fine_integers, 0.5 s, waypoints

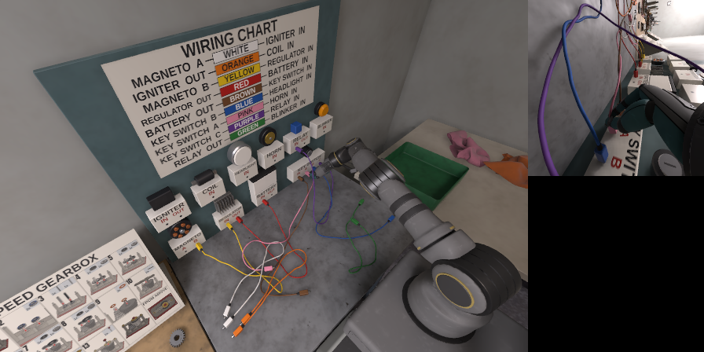R 618 -179 72, 64 0 -77, -1 100 0, 0, tips 13 33 104, 14 45 105, 5 38 53. Base. Camera 125 401 800, 60 -40 -69, -62 -78 -8
61792,-17939,7195,-59,24487,41,0,1313,3336,10433,1399,4534,10519,540,3805,5273,0,0,0

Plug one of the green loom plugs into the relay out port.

61962,-17893,7212,-36,24424,22,33,1684,6277,8863,1971,1836,8862,539,3803,5256,2,-2,0
